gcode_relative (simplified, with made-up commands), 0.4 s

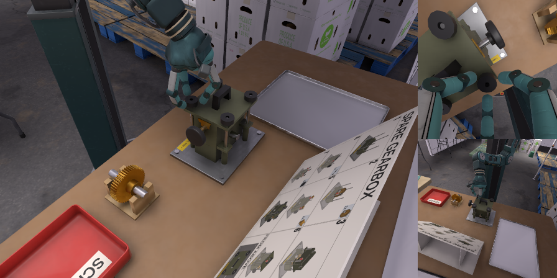R 187 -358 173, 0 0 -100, -94 35 0, 39, tips 0 -28 152, 24 14 152, -24 14 152. Base. Camera 120 -893 571, 14 69 -70, 98 -19 1

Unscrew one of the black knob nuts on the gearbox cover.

G91 G1 X0.3 Y-0.2 Z-3.5 A0.0 B0.1 C-35.4 S39.3
